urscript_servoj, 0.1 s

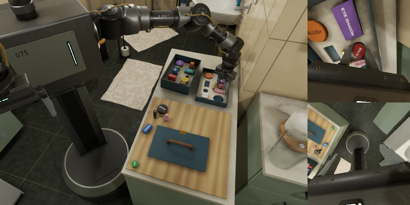R joints 131 19 -85 121 -84 42 -164, 370 -111 460, 0 0 -100, 0 -100 0, 110. L joints 77 78 -125 51 -48 26 -9, 297 795 36, 1 0 -100, 99 13 1, 34. Torso joints 775. Camera 774 0 868, -54 35 -77, 55 84 0
servoj([2.2855, 0.3375, -1.4838, 2.1130, -1.4663, 0.7415, -2.8682]) # right
rq_move(0) # right
servoj([1.3435, 1.3623, -2.1800, 0.8847, -0.8383, 0.4524, -0.1567]) # left
rq_move(177) # left
set_torso([0.775])

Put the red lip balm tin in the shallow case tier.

servoj([2.2865, 0.3379, -1.4837, 2.1121, -1.4669, 0.7426, -2.8695]) # right
servoj([1.3328, 1.3565, -2.1805, 0.8853, -0.8294, 0.4530, -0.1492]) # left
rq_move(255) # left
